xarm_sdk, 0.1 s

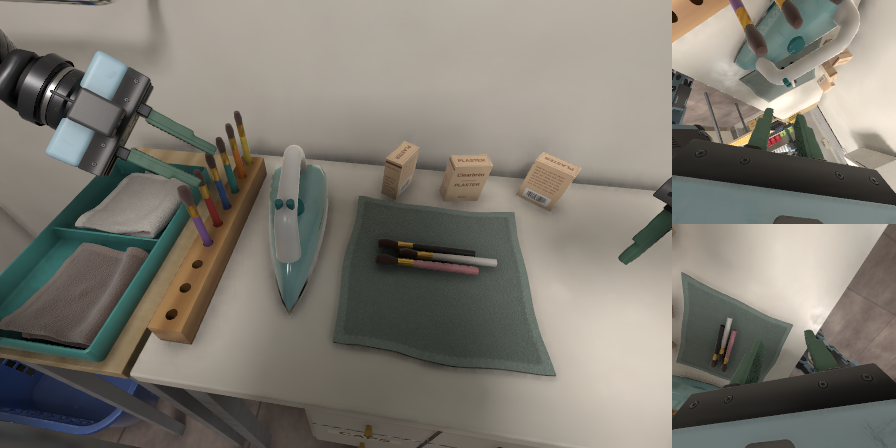R 420 -285 1011, 0 0 -100, -79 -62 0, 56. L 476 217 1047, 12 -79 -60, 76 -32 57, 31. Base. Head 9 49. Camera 200 12 1284, 65 10 -75, 15 -99 0
right.set_servo_cartesian([420.1, -285.3, 1010.9, -179.9, 0.1, -51.7])
right.set_gripper_position(434)
left.set_servo_cartesian([475.7, 217.3, 1047.0, 136.4, 34.0, 38.9])
left.set_gripper_position(236)
base.move(0.0, 0.0, 0.0)
head.move(8.7, 48.6)

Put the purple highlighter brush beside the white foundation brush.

right.set_servo_cartesian([420.2, -285.3, 1011.1, -179.9, 0.0, -51.7])
left.set_servo_cartesian([477.8, 246.9, 1043.6, 139.8, 40.6, 47.5])
head.move(8.9, 48.6)
